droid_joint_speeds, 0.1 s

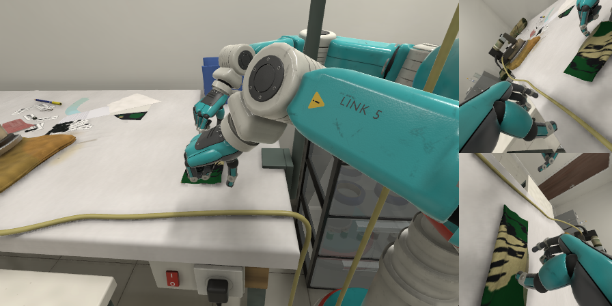R joints 109 36 -98 75 105 -49 -20, 485 -87 827, 11 0 -99, 60 80 6, 22, tips 10 9 82, 10 53 83, 4 29 49, -6 27 43, -14 26 39. L joints 114 48 -93 101 75 -60 51, 450 106 864, 5 -15 -99, -98 18 -8, 27, tips 10 -6 82, 10 -56 83, 4 -29 49, -6 -27 44, -14 -25 39. Torso joints 188. Camera 398 357 1058, 9 -85 -52, -100 -9 -3

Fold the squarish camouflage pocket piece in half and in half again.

[-0.20, -0.24, 0.28, -0.47, 0.33, -0.39, -1.06, 0.65, 0.000, 0.000, 0.000, 0.000, 0.000, 0.000, 0.000, 0.000, 0.000, 0.000, 0.000, 0.000, 0.000, 0.000, 0.000, 0.00, 0.00, 0.00, 0.00, 0.00, 0.00, 0.00, 0.58, 0.000, 0.000, 0.000, 0.000, 0.000, 0.000, 0.000, 0.000, 0.000, 0.000, 0.000, 0.000, 0.000, 0.000, 0.000, 0.000]
